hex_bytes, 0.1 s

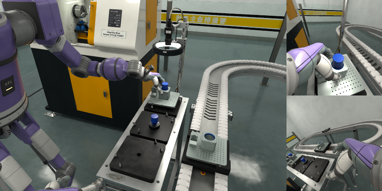R -149 436 305, 15 57 80, 98 0 -19, 70, tips 15 4 124, 24 89 126, 6 89 125, -10 40 66. L 107 552 960, 54 82 -19, -34 0 -94, 50, tips 16 -14 125, 21 -79 125, 4 -79 126, -13 -73 122. Camera 1396, 0 52 85, 100 0 0

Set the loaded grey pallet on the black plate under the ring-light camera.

80080080080080080044A800800800800800800800800800800800800800800800800800800A31800800800800800800800800800800800800
